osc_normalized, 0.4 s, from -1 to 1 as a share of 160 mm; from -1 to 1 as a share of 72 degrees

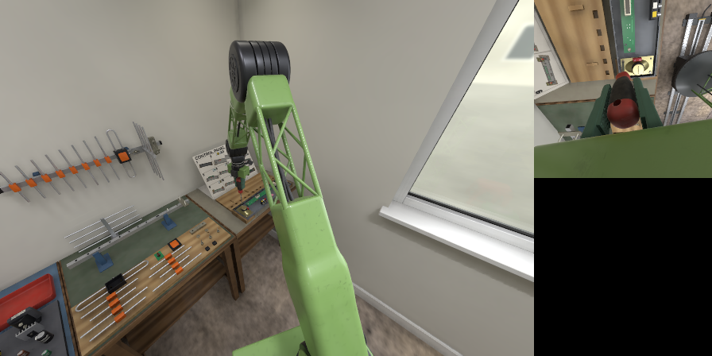R 829 91 158, 0 1 -100, -74 -67 -1, 32. Base. Camera 24 170 761, 79 -23 -56, -28 -96 0

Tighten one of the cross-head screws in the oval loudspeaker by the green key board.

[0.002, 0.005, 0.000, -0.002, 0.000, -0.346, 0.99, 0.000, 0.000, 0.000]
